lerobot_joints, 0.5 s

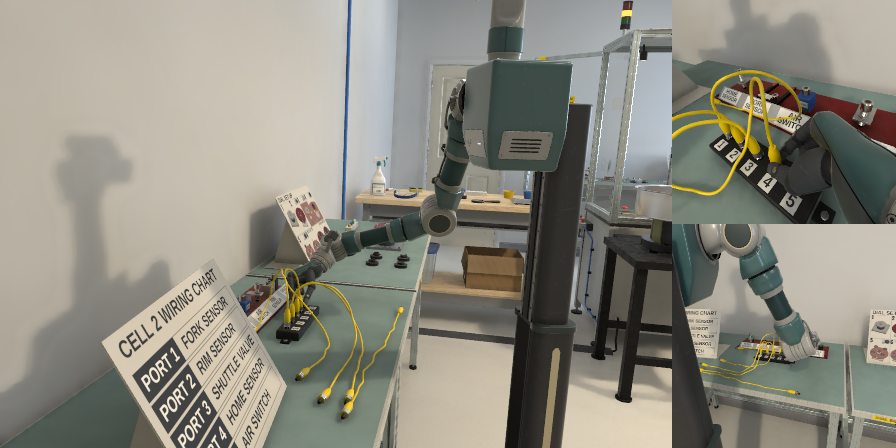R joints 3 23 5 65 86 -57 -33, 482 -228 46, -4 71 -71, 100 9 4, 0, tips 22 38 124, 16 59 126, 7 45 62, -10 43 56, -22 42 51. Torso joints 916. Base. Camera 459 1193 535, -5 -98 -18, -100 4 3
{"j1.pos": 3.4, "j2.pos": 23.2, "j3.pos": 4.6, "j4.pos": 64.9, "j5.pos": 85.7, "j6.pos": -56.7, "j7.pos": -33.3, "grip.pos": 0, "thumb_x.pos": 21.8, "thumb_y.pos": 37.5, "thumb_z.pos": 123.7, "index_x.pos": 15.9, "index_y.pos": 58.7, "index_z.pos": 126.1, "middle_x.pos": 6.7, "middle_y.pos": 44.8, "middle_z.pos": 62.3, "ring_x.pos": -10.3, "ring_y.pos": 42.6, "ring_z.pos": 56.2, "little_x.pos": -22.0, "little_y.pos": 42.0, "little_z.pos": 50.8, "t1.pos": 915.6, "forward.pos": 0.0, "left.pos": 0.0, "turn_left.pos": 0.0}

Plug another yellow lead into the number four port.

{"j1.pos": 2.5, "j2.pos": 23.5, "j3.pos": 4.1, "j4.pos": 66.8, "j5.pos": 84.3, "j6.pos": -56.6, "j7.pos": -31.2, "grip.pos": 1, "thumb_x.pos": 20.6, "thumb_y.pos": 69.4, "thumb_z.pos": 107.5, "index_x.pos": 22.8, "index_y.pos": 23.5, "index_z.pos": 107.0, "middle_x.pos": 6.7, "middle_y.pos": 44.8, "middle_z.pos": 62.2, "ring_x.pos": -10.7, "ring_y.pos": 42.1, "ring_z.pos": 56.0, "little_x.pos": -21.3, "little_y.pos": 41.2, "little_z.pos": 51.4, "t1.pos": 915.1, "forward.pos": 0.0, "left.pos": 0.0, "turn_left.pos": 0.0}
